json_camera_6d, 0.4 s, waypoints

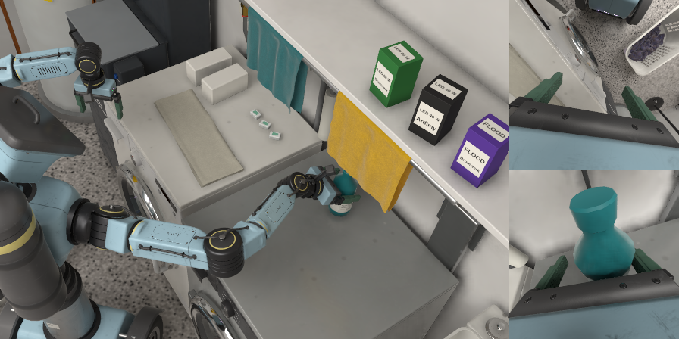R 272 45 1706, 80 -1 60, 44 70 -57, 103. L -473 -180 1763, -3 64 77, -98 -18 11, 110. Camera 1422, 3 -64 -77
{"right": {"position": [0.272, 0.045, 1.706], "rotation": [0.413, -0.718, -0.560, 0.441, 0.696, -0.566], "gripper": 0.103}, "left": {"position": [-0.473, -0.180, 1.763], "rotation": [-0.209, 0.747, -0.630, -0.977, -0.182, 0.109], "gripper": 0.110}}

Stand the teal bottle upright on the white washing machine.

{"right": {"position": [0.272, 0.045, 1.706], "rotation": [0.411, -0.714, -0.567, 0.441, 0.700, -0.562], "gripper": 0.089}, "left": {"position": [-0.473, -0.180, 1.762], "rotation": [-0.210, 0.747, -0.630, -0.977, -0.183, 0.109], "gripper": 0.110}}
